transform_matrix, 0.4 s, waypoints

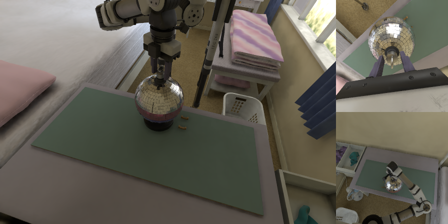R 630 -23 275, 1 -1 -100, 39 92 0, 45. Base. Camera 1069 97 604, -64 -12 -76, -26 96 7
matrix: -0.920 0.392 0.009 0.630 0.392 0.920 -0.005 -0.023 -0.010 -0.001 -1.000 0.275; gripper: 0.045
base: 0.000 0.000 0.000

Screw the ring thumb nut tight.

matrix: -0.920 0.393 0.005 0.630 0.393 0.920 -0.006 -0.024 -0.007 -0.003 -1.000 0.274; gripper: 0.035
